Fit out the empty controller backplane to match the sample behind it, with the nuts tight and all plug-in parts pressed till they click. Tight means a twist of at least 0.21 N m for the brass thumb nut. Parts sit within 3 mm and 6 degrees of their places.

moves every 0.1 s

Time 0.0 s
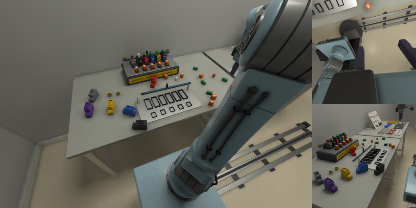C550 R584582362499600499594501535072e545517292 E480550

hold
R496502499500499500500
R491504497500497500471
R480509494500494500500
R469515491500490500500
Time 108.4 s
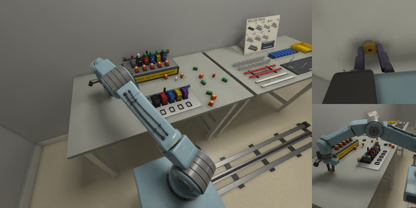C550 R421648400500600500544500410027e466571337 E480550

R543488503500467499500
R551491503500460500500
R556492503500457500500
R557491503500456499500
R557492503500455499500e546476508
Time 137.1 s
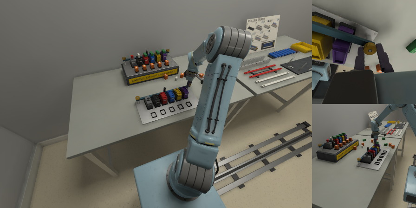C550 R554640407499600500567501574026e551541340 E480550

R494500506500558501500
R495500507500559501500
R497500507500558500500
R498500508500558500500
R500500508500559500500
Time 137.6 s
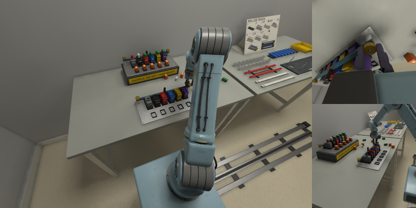C550 R552640410500600500597500476026e540542344 E480550

R501500507500558501500
R503500506500559501500
R504500505500560500500
R505500504500560500500
R505500503500558500500e486507506
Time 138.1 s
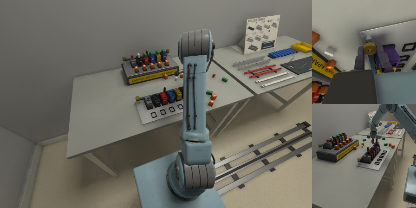C550 R554640412500600500535500406026e530546348 E480550

R505500501500558500500
R505500500500558501500
R505500498500558501500
R504500497500558500500
R503500496500558500500
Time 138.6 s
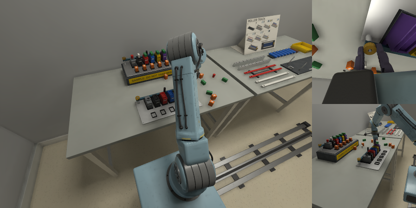C550 R558640412500600499426499433026e521550351 E480550

R502500495500558500500
R501500494500557500500
R500500494500554500500
R498500494500548500500
R498500496500536500500
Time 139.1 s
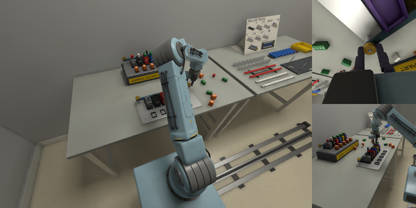C550 R559640409500600499404500528026e510556353 E480550

R498500498500517500500
hold
hold
R498500499500508500500
R498500498500514500500
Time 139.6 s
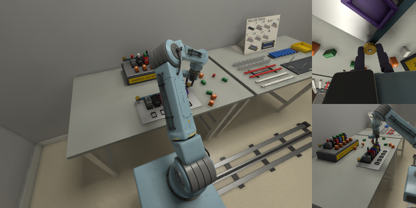C550 R559640408500600499410500544026e508557354 E480550

R498500499500510500500
hold
hold
R498500499500508500500
R497500498500515500500
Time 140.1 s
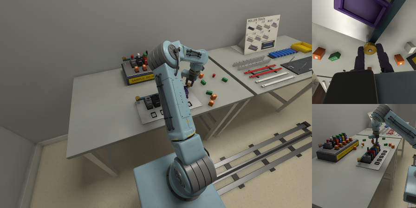C550 R559640408500600499418500558026e506559354 E480550

R498500499500511500500
hold
hold
R498500499500508501500
R497500498500515501500
